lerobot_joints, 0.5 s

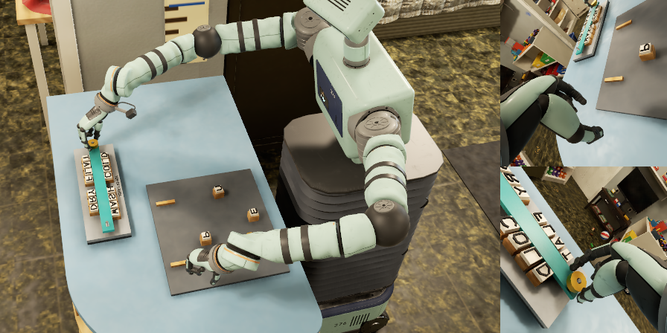R joints 84 35 -60 50 80 -62 39, 743 -153 56, 1 0 -100, 98 22 1, 8, tips -4 24 105, 29 53 106, 6 37 59. L joints 90 92 -90 92 138 -47 -26, 556 379 105, 0 0 -100, -74 67 0, 27, tips 12 -12 104, 13 -67 105, 5 -36 62. Torso joints 180. Base. Camera 764 1157 1308, -25 -65 -72, -96 28 8
{"right_j1.pos": 84.2, "right_j2.pos": 35.1, "right_j3.pos": -59.7, "right_j4.pos": 49.7, "right_j5.pos": 79.7, "right_j6.pos": -62.3, "right_j7.pos": 38.7, "right_grip.pos": 10, "right_thumb_x.pos": -4.1, "right_thumb_y.pos": 24.2, "right_thumb_z.pos": 104.6, "right_index_x.pos": 28.8, "right_index_y.pos": 53.3, "right_index_z.pos": 106.0, "right_middle_x.pos": 5.5, "right_middle_y.pos": 37.3, "right_middle_z.pos": 59.0, "left_j1.pos": 89.5, "left_j2.pos": 92.0, "left_j3.pos": -90.3, "left_j4.pos": 91.9, "left_j5.pos": 138.4, "left_j6.pos": -47.2, "left_j7.pos": -26.1, "left_grip.pos": 34, "left_thumb_x.pos": 12.3, "left_thumb_y.pos": -11.9, "left_thumb_z.pos": 104.2, "left_index_x.pos": 12.6, "left_index_y.pos": -67.3, "left_index_z.pos": 105.0, "left_middle_x.pos": 5.3, "left_middle_y.pos": -36.5, "left_middle_z.pos": 62.3, "t1.pos": 180.1, "forward.pos": 0.0, "left.pos": 0.0, "turn_left.pos": 0.0}

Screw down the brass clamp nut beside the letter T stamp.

{"right_j1.pos": 84.2, "right_j2.pos": 35.1, "right_j3.pos": -59.7, "right_j4.pos": 49.8, "right_j5.pos": 79.7, "right_j6.pos": -62.3, "right_j7.pos": 38.7, "right_grip.pos": 25, "right_thumb_x.pos": 14.7, "right_thumb_y.pos": 17.8, "right_thumb_z.pos": 104.0, "right_index_x.pos": 12.1, "right_index_y.pos": 60.0, "right_index_z.pos": 105.3, "right_middle_x.pos": 5.5, "right_middle_y.pos": 37.3, "right_middle_z.pos": 59.1, "left_j1.pos": 89.5, "left_j2.pos": 92.0, "left_j3.pos": -90.3, "left_j4.pos": 92.0, "left_j5.pos": 138.4, "left_j6.pos": -47.2, "left_j7.pos": -26.1, "left_grip.pos": 34, "left_thumb_x.pos": 12.2, "left_thumb_y.pos": -11.6, "left_thumb_z.pos": 104.2, "left_index_x.pos": 12.6, "left_index_y.pos": -67.5, "left_index_z.pos": 105.0, "left_middle_x.pos": 4.9, "left_middle_y.pos": -36.6, "left_middle_z.pos": 62.1, "t1.pos": 180.1, "forward.pos": -0.1, "left.pos": 0.0, "turn_left.pos": 0.0}
